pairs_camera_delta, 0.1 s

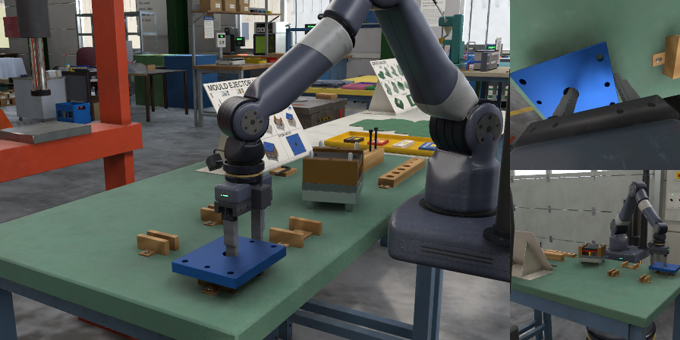R -17 133 980, 1 97 24, 54 -21 82, 68. Base. Camera 1252, -1 -97 -23

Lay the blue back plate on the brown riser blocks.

position x=+0 y=-5 z=-1 rotation rx=+0.0 ry=+0.0 rz=+0.1 grip=-18 | base forward=+0 left=+0 turn_left=+0.0
